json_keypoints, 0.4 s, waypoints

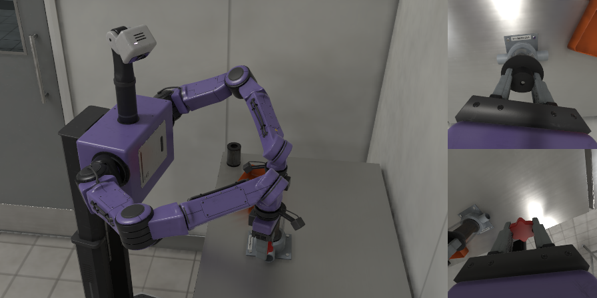R 566 -239 242, 0 0 -100, -7 -100 0, 42. L 527 27 178, 0 0 -100, 5 100 0, 42. Base. Camera 776 -1259 1238, -26 80 -55, 95 32 2
{"right": {"points": [566.3, -238.8, 361.6, 568.4, -207.9, 241.6, 563.9, -269.3, 241.5]}, "left": {"points": [526.5, 26.3, 298.1, 528.1, 57.6, 178.2, 524.9, -4.2, 178.0]}, "base": [0.0, 0.0, 0.000]}

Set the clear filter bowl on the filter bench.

{"right": {"points": [566.2, -239.1, 361.6, 568.0, -212.9, 241.7, 564.2, -264.8, 241.6]}, "left": {"points": [530.0, 40.5, 442.9, 531.5, 66.7, 322.9, 528.8, 14.8, 322.8]}}
